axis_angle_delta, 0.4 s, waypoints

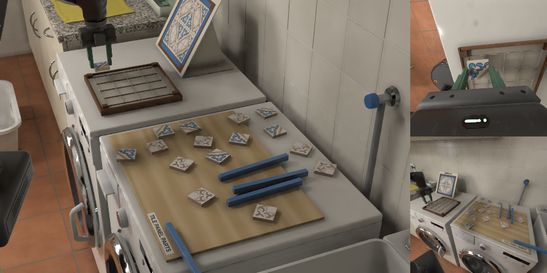R 611 -264 81, -1 0 -100, 34 -94 0, 48. Base. Camera -1186 -588 928, 84 -1 -54, -1 -100 -1

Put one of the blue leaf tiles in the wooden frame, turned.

position: -0.2 -0.1 -0.3; gripper: 3.8
